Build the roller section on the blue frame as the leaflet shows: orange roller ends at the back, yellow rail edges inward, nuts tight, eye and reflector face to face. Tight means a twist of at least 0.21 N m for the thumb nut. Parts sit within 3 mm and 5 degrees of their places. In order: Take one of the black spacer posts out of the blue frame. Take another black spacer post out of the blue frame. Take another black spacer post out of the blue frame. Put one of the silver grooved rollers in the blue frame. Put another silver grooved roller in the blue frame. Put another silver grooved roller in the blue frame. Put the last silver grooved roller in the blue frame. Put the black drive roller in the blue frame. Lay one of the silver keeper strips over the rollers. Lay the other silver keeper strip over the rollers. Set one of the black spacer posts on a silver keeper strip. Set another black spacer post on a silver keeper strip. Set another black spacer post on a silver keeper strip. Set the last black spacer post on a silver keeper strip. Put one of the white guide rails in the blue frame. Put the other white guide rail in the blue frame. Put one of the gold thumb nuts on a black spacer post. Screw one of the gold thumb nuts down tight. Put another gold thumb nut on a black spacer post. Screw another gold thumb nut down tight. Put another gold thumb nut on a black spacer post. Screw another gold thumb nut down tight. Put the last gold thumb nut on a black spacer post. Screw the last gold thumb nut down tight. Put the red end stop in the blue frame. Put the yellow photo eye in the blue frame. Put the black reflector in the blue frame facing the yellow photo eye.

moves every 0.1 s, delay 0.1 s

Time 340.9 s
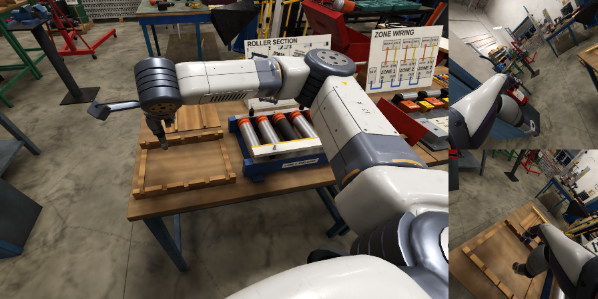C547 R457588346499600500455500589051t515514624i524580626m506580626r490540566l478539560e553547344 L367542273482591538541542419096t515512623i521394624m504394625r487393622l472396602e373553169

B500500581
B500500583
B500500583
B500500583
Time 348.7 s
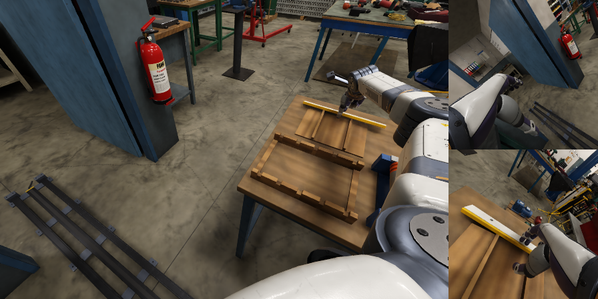C547 R628624426500600500561500579050t515514624i524579626m506579626r490540566l478539560e603561325 L367543273482591538541542419096t515512623i521394624m504394625r487393622l472396602e375553165

R499505503
R500505501
R500505500
R499505499
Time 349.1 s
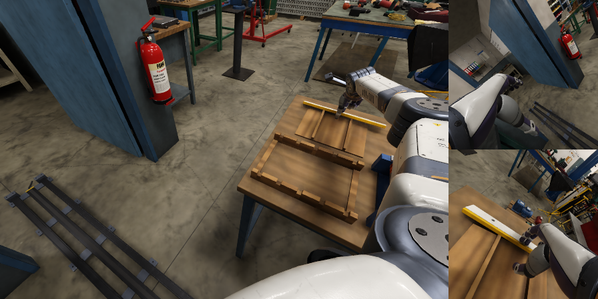C546 R627625427500600500561500579050t515514624i524579626m506579626r490540566l478539560e601562326 L367543273482591538541542419096t515512623i521394624m504394625r487393622l472396602e375553165

R499506498m501500500
R498506497m501499500
R497506496
R497506496
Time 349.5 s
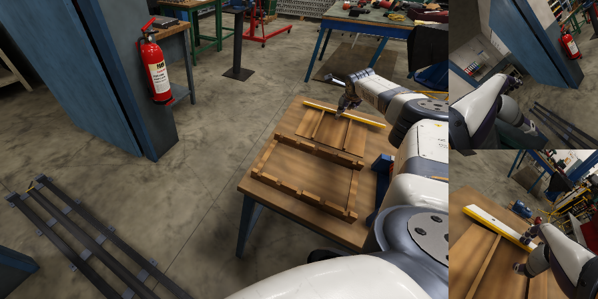C546 R627626427500600501561499579051t515514624i524579626m506582625r490540566l478539560e602563326 L367543273482591538541542419096t515512623i521394624m504394625r487393622l472396602e375553165

R497506496m500497501
R497506497
R497506498
Rm500497500
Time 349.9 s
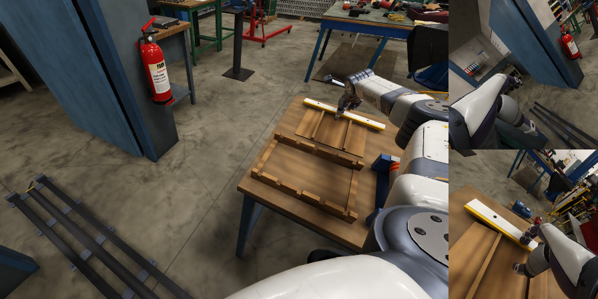C546 R626626426501600501561499579051t515514624i524580626m507580625r490540566l478539560e604562325 L367543273482591538541542419096t515512623i521394624m504394625r487393622l472396602e375553165

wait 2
Ri500497499
hold
Rm499499501
Ri500498500
hold
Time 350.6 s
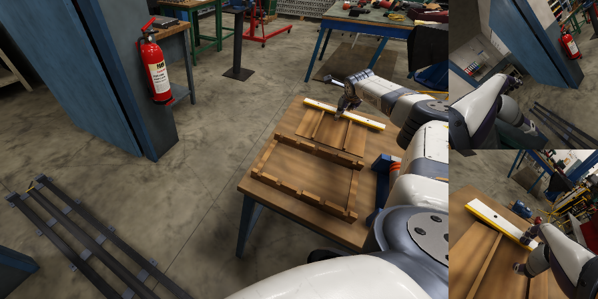C546 R626626426501600501561499579050t515514624i524579625m507579625r490540566l478539560e604562324 L367543273482591538541542419096t515512623i521394624m504394625r487393622l472396602e375553165

Ri500501501
hold
R499506498m500499501
R499506497i500502500
R499506497i500502500
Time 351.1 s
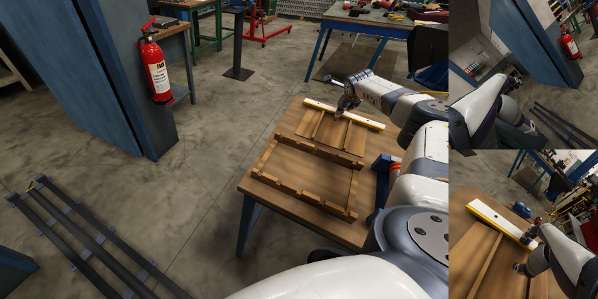C546 R626626425501600501561499579050t515514624i524578626m506580625r490540566l478539560e604562324 L367543273482591538541542419096t515512623i521394624m504394625r487393622l472396602e375553165

R498506497
R498506497m500497501
R498506497
R498506498i500499500m501497501
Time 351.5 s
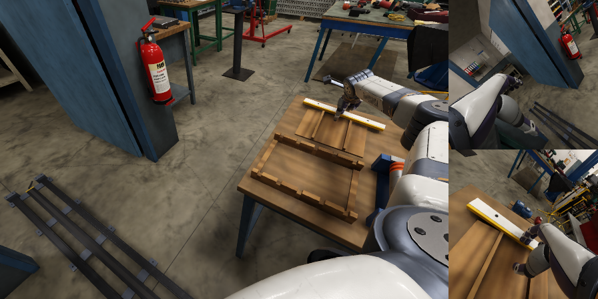C546 R625626425501600501561499579051t515514624i524580625m506580625r490540566l478539560e606562323 L367543273482591538541542419096t515512623i521394624m504394625r487393622l472396602e375553165

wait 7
Rm500497500
hold
hold
R499505499
R499504499
R500502499
R500501500
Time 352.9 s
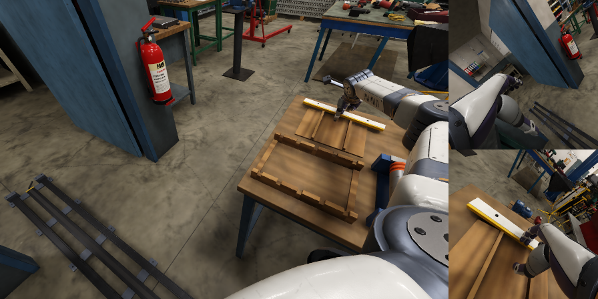C546 R625626424501600501561499579050t515514624i524580625m507579625r490540566l478539560e606561323 L367543273482591538541542419096t515512623i521394624m504394625r487393622l472396602e375553165

R501500501m500501500
R502500502m500502500
R504500503
R504500504m500502500
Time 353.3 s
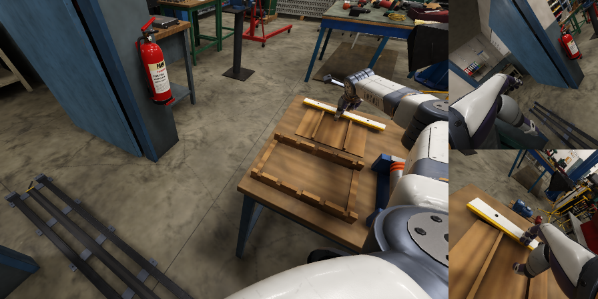C546 R625626424500600500561500579049t515514624i524579625m507577625r490540566l478539560e605561323 L367543273482591538541542419096t515512623i521394624m504394625r487393622l472396602e375553165

R503500504m500502500
R502500504
R503500504
R502501504
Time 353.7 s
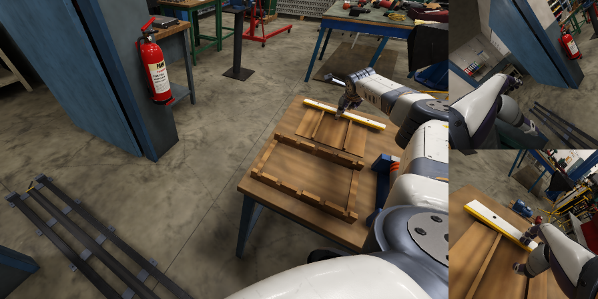C546 R626625426500600500561500579050t515514624i524579625m507579625r490540566l478539560e603562325 L367543273482591538541542419096t515512623i521394624m504394625r487393622l472396602e375553165

R501503503
R500505500m499501501
R499506498
R499507497m499500501
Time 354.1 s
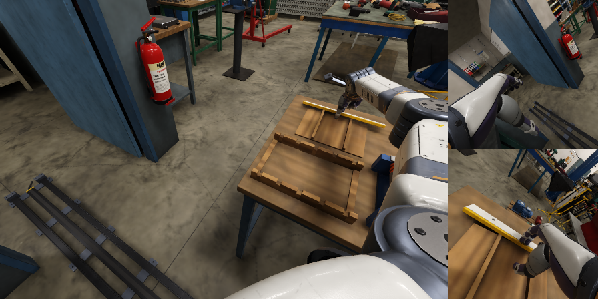C546 R627625427500600500561500579051t515514624i524579625m506580625r490540566l478539560e602563326 L367543273482591538541542419096t515512623i521394624m504394625r487393622l472396602e375553165

R499508497
R499508497m500501501
R498508496
R497508495
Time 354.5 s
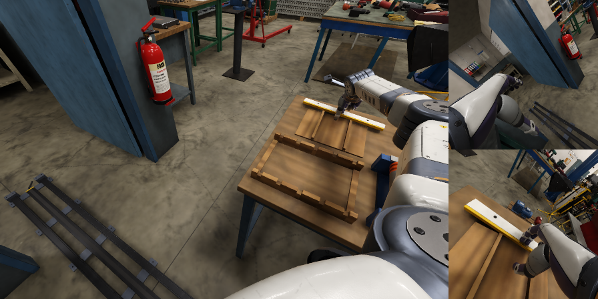C546 R626626426500600501561499579051t515514624i524580625m506580625r490540566l478539560e604562325 L367543273482591538541542419096t515512623i521394624m504394625r487393622l472396602e375553165

R497507495i500499500m501499501
R498508496m501497501
R498508496i500498500m501496501
R498508497m500496501
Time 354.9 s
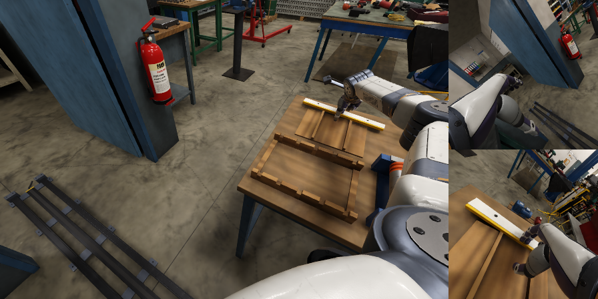C546 R625626425501600501561498579052t515514624i524580625m506582625r490540566l478539560e605562323 L367543273482591538541542419096t515512623i521394624m504394625r487393622l472396602e375553165

R498508497m500494501
hold
Rm500495501
R499508499m499495500
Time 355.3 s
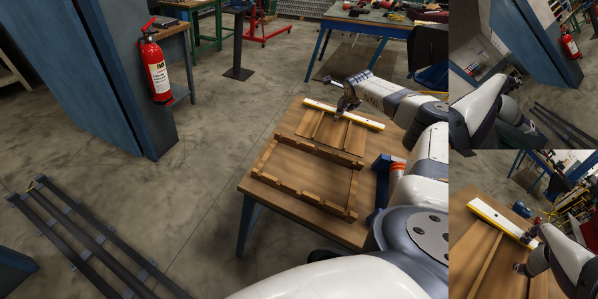C546 R625626424501600501561498579051t515514624i524579625m507581625r490540566l478539560e606562323 L367543273482591538541542419096t515512623i521394624m504394625r487393622l472396602e375553165

Rm499495500
Ri500501500m499495500
Rm500495501
hold
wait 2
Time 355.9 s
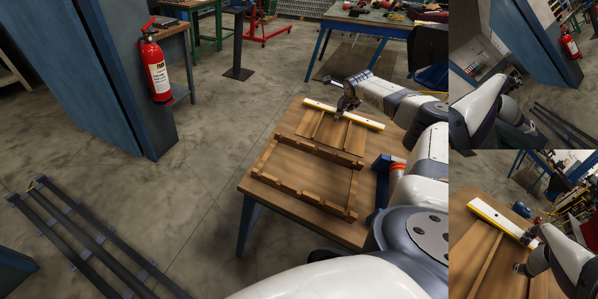C546 R625626424501600501561498579050t515514624i524579625m506578625r490540566l478539560e606562323 L367543273482591538541542419096t515512623i521394624m504394625r487393622l472396602e375553165

hold
R500506499m500502499
Rm500504499
R500505500
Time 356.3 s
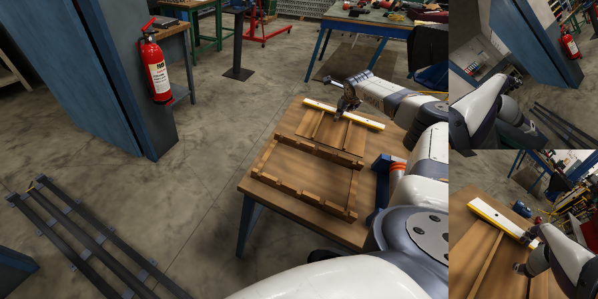C546 R625626424500600501561499579049t515514624i524580625m506576625r490540566l478539560e606562323 L367543273482591538541542419096t515512623i521394624m504394625r487393622l472396602e375553165

R500504500
R500503500
R500502500
R500501500i500499500
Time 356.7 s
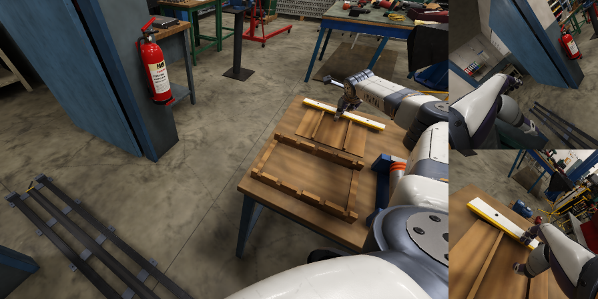C546 R625626424500600501561499579050t515514624i524580625m506579625r490540566l478539560e606561322 L367543273482591538541542419096t515512623i521394624m504394625r487393622l472396602e375553165

R500500500
R500499500
R499498500
R499497500
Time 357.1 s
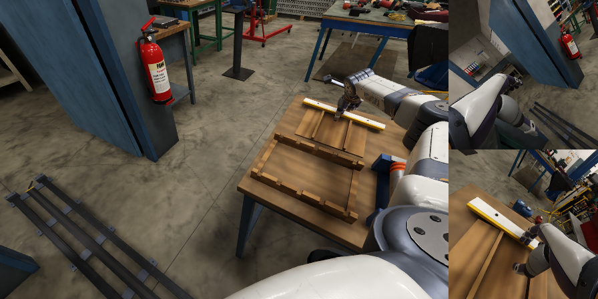C547 R624625424500600500561500579050t515514624i524579625m506579625r490540566l478539560e606561322 L367543273482591538541542419096t515512623i521394624m504394625r487393622l472396602e375553165

R500496500m500501500
R501497501
R502497502i500501500
R502498502
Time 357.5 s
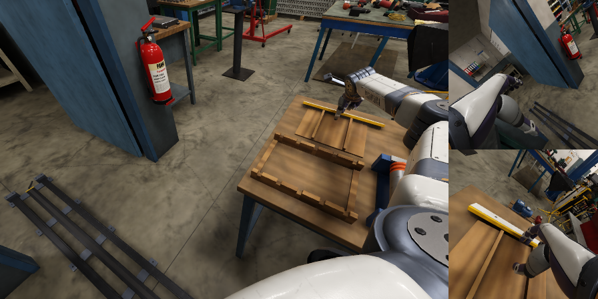C546 R625624424500600500561500579050t515514624i524579625m506580625r490540566l478539560e606561322 L367543273482591538541542419096t515512623i521394624m504394625r487393622l472396602e375553165

R502498502
hold
R501500501
hold
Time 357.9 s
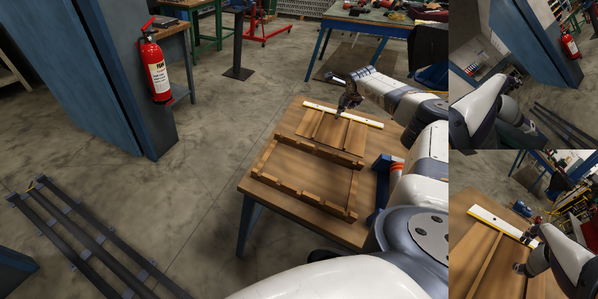C546 R625623424500600500561500579051t515514624i524580625m506580625r490540566l478539560e605561323 L367543273482591538541542419096t515512623i521394624m504394625r487393622l472396602e375553165

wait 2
R501500501t500497500i500503500m500503500
R502501502t500494500i500506500m500506500
R503501504t500494500i500506500m500506500
R504501505t500495500m500505500
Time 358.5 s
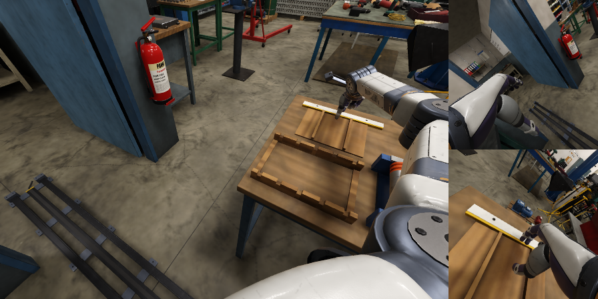C546 R626624425500600500561500579056t515512624i524583625m506583625r490540566l478539560e605561323 L367543273482591538541542419096t515512623i521394624m504394625r487393622l472396602e375553165

R505501505t500493500i500506500m500506500
R506501505t501495500
R506501506t501493500i500507500m500507500
R506501505
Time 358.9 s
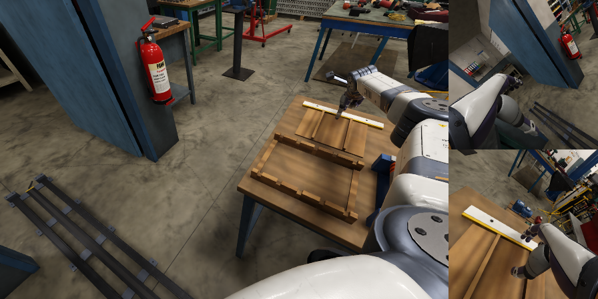C546 R628624427500600500561501579070t515504624i524590625m506590625r490540566l478539560e602562326 L367543273482591538541542419096t515512623i521394624m504394625r487393622l472396602e375553165

R504501504t500495500i500505500m500505500
R503501503
hold
hold
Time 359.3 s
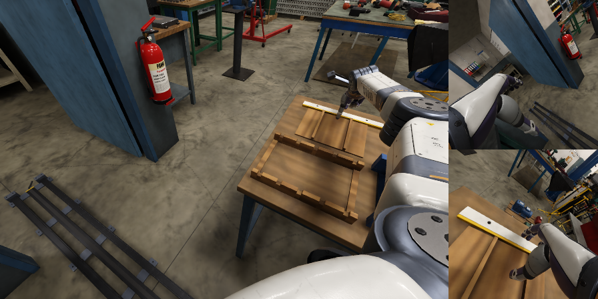C547 R629624428500600500561501579081t515499624i524595625m506595625r490540566l478539560e598563329 L367543273482591538541542419096t515512623i521394624m504394625r487393622l472396602e375553165

hold
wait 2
R501499500
hold
hold
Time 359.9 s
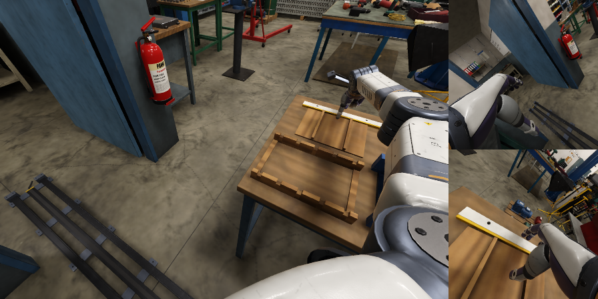C546 R630624429500600500561500579083t515498624i524596625m506596625r490540566l478539560e598563329 L367543273482591538541542419096t515512623i521394624m504394625r487393622l472396602e375553165

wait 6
R501500500
R503500498500501500500 B500500502
R507500495 B500500504
R513500492500502500500 B500500508
R518500489500503500500 B500500511
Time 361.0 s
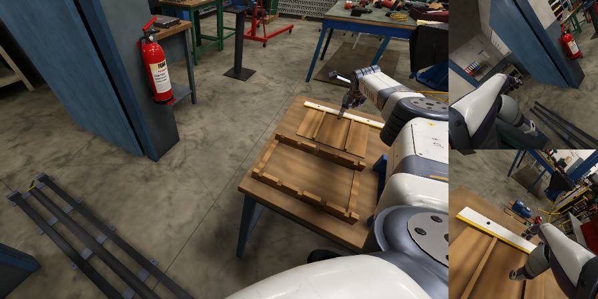C547 R631624428500600500562500579083t515498624i524596625m506596625r490540566l478539560e599563328 L367543273482591538541542419096t515512623i521394624m504394625r487393622l472396602e375553165

R523500486500503500500 B500500515
R527500483500504500500 B500500517
R529500480500504500500 B500500520
R531500478500505500500 B500500521
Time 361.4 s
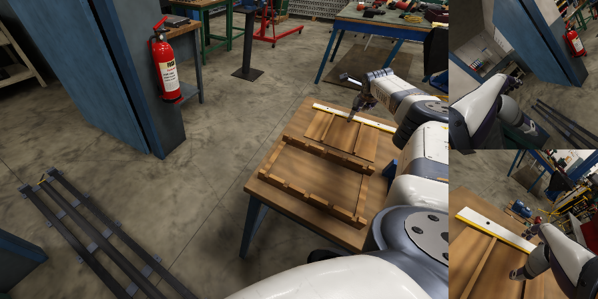C546 R641624422500600500566500575083t515498624i524596625m506596625r490540566l478539560e604563324 L367543273482591538541542419096t515512623i521394624m504394625r487393622l472396602e374553166

R533500476500505500500 B500500522
R534500476500505500500 B500500522
R532500475500505500500 B500500522
R531500475500504500500 B500500522
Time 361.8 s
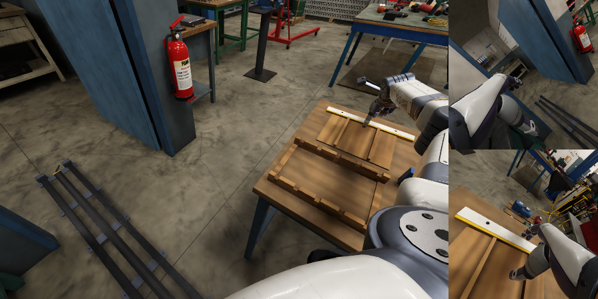C546 R654624412500600500571500571083t515498624i524596625m506596625r490540566l478539560e611562317 L367543273482591538541542419096t515512623i521394624m504394625r487393622l472396602e374553166

R529500476500504500500 B500500521
R526499478500504500500 B500500519
R522500481500504500500 B500500517
R519500484500503500500 B500500514
